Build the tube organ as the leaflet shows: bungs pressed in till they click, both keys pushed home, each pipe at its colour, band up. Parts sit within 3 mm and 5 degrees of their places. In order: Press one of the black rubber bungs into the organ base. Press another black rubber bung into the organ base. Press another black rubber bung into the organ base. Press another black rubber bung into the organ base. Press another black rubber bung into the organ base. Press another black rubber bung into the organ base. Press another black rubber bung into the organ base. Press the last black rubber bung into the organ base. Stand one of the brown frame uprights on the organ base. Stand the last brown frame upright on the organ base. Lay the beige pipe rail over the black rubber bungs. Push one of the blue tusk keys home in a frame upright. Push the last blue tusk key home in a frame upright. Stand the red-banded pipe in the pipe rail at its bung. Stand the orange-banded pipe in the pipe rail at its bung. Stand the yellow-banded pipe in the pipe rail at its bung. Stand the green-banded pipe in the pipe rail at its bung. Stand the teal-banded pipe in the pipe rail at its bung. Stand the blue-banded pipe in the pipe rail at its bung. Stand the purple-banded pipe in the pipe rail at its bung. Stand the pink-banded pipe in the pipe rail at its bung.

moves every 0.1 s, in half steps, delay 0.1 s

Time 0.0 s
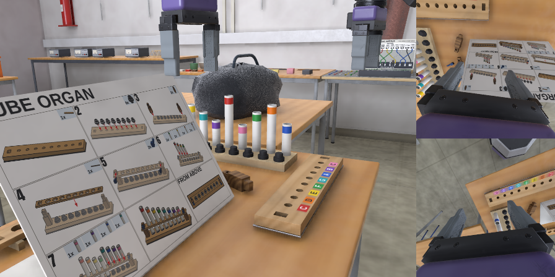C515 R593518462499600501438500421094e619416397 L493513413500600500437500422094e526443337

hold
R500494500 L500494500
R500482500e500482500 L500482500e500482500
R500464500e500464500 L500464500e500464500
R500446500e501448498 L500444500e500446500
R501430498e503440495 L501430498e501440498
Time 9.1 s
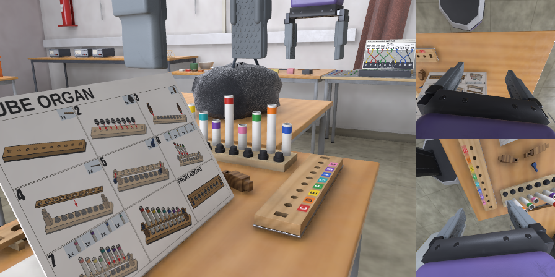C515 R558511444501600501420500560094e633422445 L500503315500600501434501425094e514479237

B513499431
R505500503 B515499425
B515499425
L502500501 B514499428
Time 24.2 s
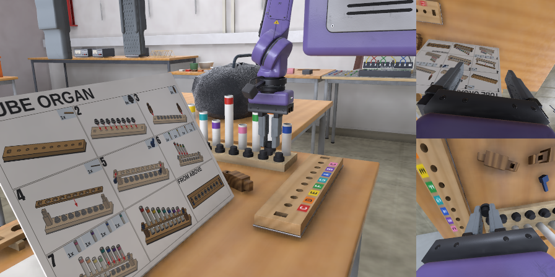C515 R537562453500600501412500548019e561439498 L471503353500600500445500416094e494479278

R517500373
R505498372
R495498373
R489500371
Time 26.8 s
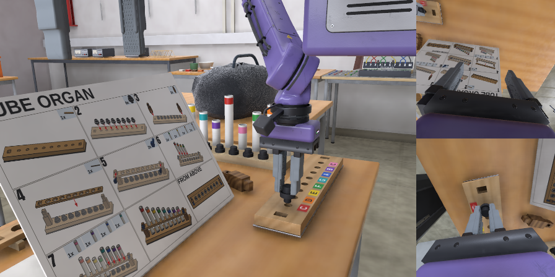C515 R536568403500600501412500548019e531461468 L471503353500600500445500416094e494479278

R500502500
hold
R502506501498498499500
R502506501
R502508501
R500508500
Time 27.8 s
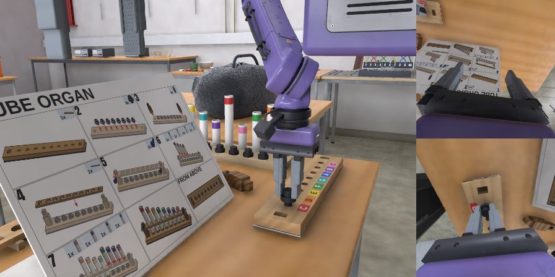C515 R537570403501600500412501548019e531462468 L471503353500600500445500416094e494479278

R499496502
hold
hold
hold
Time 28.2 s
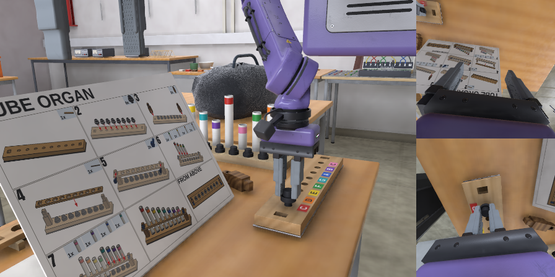C515 R537570403501600500412501548019e532462469 L471503353500600500445500416094e494479278

hold
hold
R499502502
R499504502
R499506502
R499508502
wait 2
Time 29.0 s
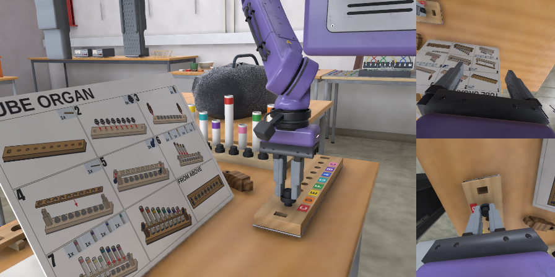C515 R537570403501600500412501548019e531462469 L471503353500600500445500416094e494479278

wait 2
R499504502
R499504502
R499504502
R499504502
R499504502
R499506502
hold
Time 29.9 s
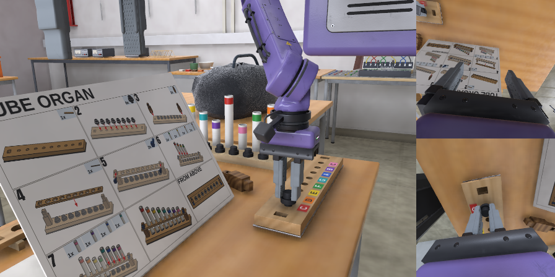C515 R537571403501600500412501548019e531463468 L471503353500600500445500416094e494479278

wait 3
R497504501
R499504502
R501506503
hold
R501508503
hold
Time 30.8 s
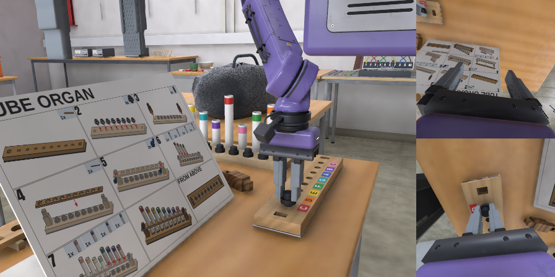C515 R537571403501600500412501548019e531463468 L471503353500600500445500416094e494479278

R501506503
R502506501
hold
R502508501
R502510501
hold
R502512501
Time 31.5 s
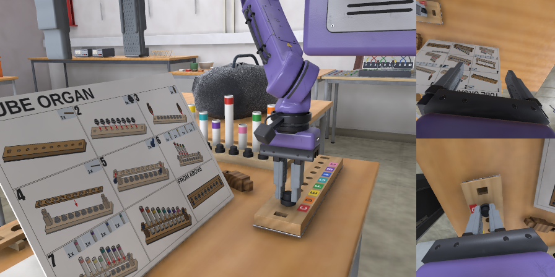C515 R537572403501600500412500548019e531463468 L471503353500600500445500416094e494479278

hold
R501512503503500499500
hold
R502512501
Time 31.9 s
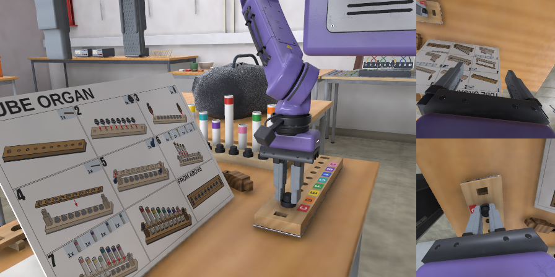C515 R537573403501600500412500548019e531464468 L471503353500600500445500416094e494479278

R502512501
R501514503
hold
R501516503502500501500
hold
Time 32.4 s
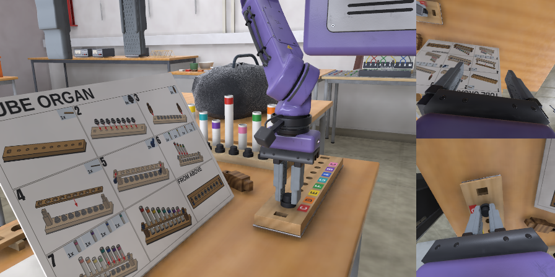C515 R537573403501600501412500548019e531464467 L471503353500600500445500416094e494479278

hold
R501514503
hold
R499500502
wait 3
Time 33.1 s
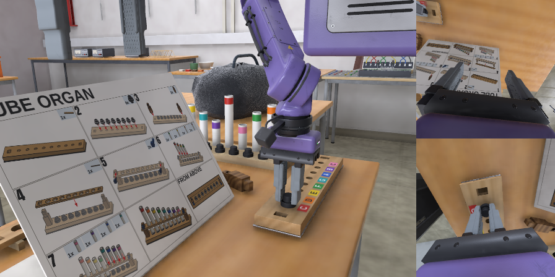C515 R537573403500600502412499548019e531464467 L471503353500600500445500416094e494479278

hold
hold
hold
R499498502
R500496500
hold
R500500500
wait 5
R500500500500500500515
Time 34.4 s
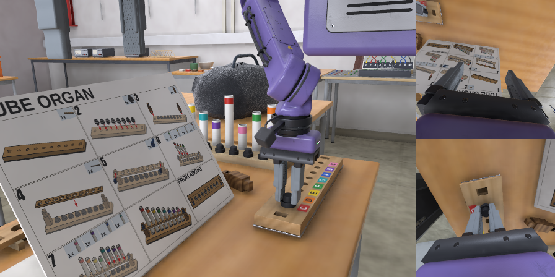C515 R537573403500600502412499548019e531464467 L471503353500600500445500416094e494479278

hold
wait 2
R500498500
R502486501
R503472502
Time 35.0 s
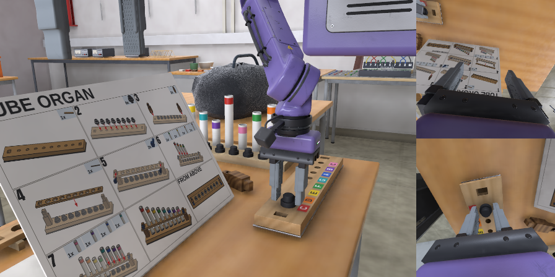C515 R537573403500600502412499548034e531464467 L471503353500600500445500416094e494479278

R504456512498500499500
R506448531
R506456562
R510472592
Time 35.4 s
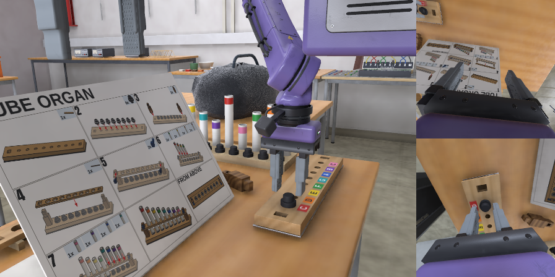C515 R537567404500600501412500548034e532460470 L471503353500600500445500416094e494479278

R512488613
R514498621
R516498625
R514498624
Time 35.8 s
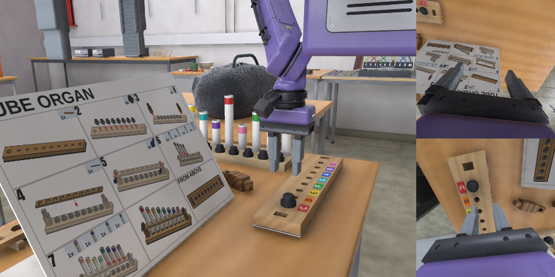C515 R538564419500600501412500548034e539453482 L471503353500600500445500416094e494479278

R512498623
R508500622
R496502621500502500500
R485504621
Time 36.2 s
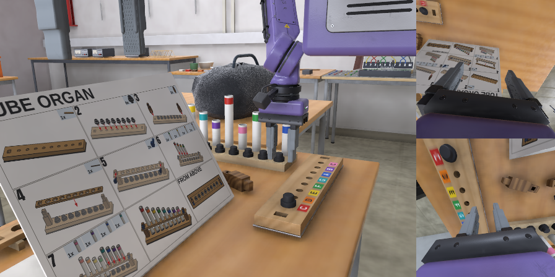C515 R540564438500600501412500548034e551446493 L471503353500600500445500416094e494479278

R470502618
R455502615
R441500607
R430500602
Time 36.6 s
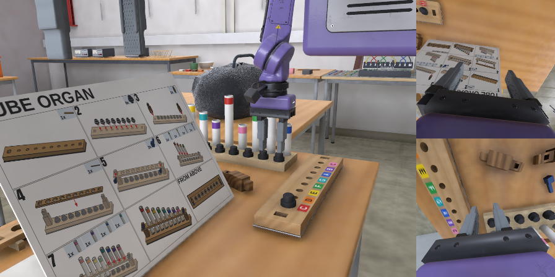C515 R537564456500600500412500548034e561441500 L471503353500600500445500416094e494479278

R421498596
R414498589
R410496584
R409498578
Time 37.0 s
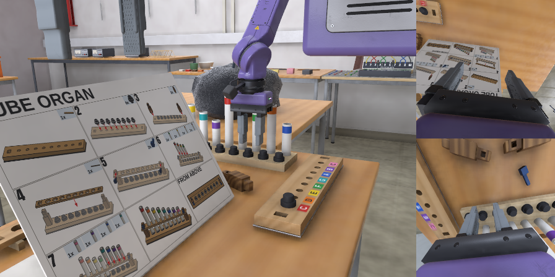C515 R525564471501600501413500548034e564441501 L471503353500600500445500416094e494479278

R408500577
R405502578
R403500577
R404498579
